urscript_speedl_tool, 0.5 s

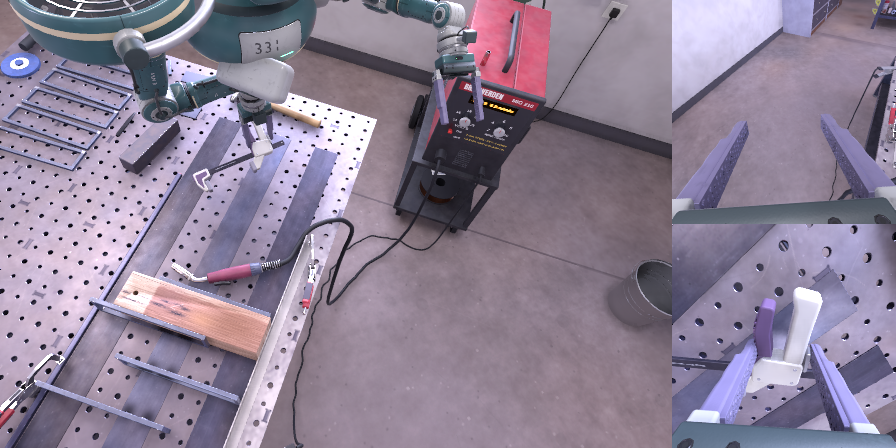R -113 978 840, 7 100 -1, 87 -6 49, 55. L 367 705 714, 20 51 -84, -96 -4 -26, 80. Camera 1071, 9 86 50, 99 -11 0

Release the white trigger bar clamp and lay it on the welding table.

speedl(in_tool([0.080, 0.112, 0.070, -0.06, -0.28, -0.57]), a=5) # right
rq_move(106) # right
speedl(in_tool([0.000, 0.000, 0.000, 0.00, 0.00, 0.00]), a=5) # left
rq_move(0) # left
